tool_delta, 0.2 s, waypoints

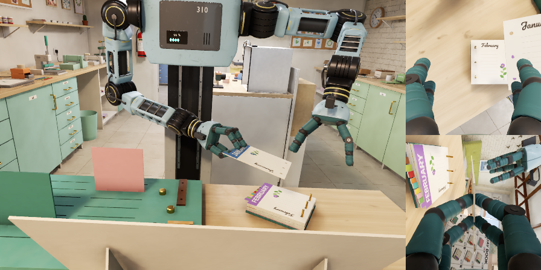R 114 290 727, 81 14 -58, 18 -98 2, 0, tips 18 -4 130, 19 7 131, -19 7 130, -19 -4 131. L 306 261 637, -23 91 -36, -84 0 54, 112, tips 18 66 131, 19 -66 131, -19 -66 131, -19 66 131. Base. Camera 441, 1 33 94, 100 -4 0

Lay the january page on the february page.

R535466570498488513500t500519489i500468477m500469478r500532477 L500500500500500500500t500500500i500500500m500500500r500500500 B500501500
